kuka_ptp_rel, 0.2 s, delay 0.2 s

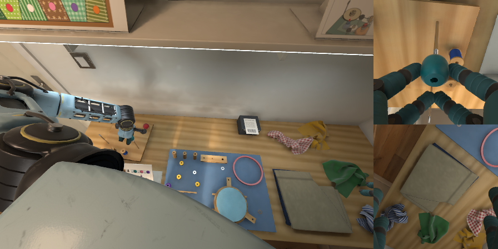R joints 84 94 -86 113 90 -88 -41, 378 -440 413, 0 0 -100, 50 87 0, 112, tips 19 -66 131, 19 66 131, -19 66 131, -19 -66 131. L joints 40 85 -90 109 51 -61 66, 268 478 170, -10 31 -95, -92 -39 -3, 24, tips 19 19 131, 19 -21 131, -19 -8 131, -19 5 131. Torso joints 933. Base. Head 29 57. Camera 113 33 840, 47 26 -84, 48 -88 0

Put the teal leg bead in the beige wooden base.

L: PTP_REL {A1 -0.20, A2 -0.36, A3 -0.12, A4 -0.30, A5 -0.25, A6 0.19, A7 0.27}
L: GRIP(9.5)
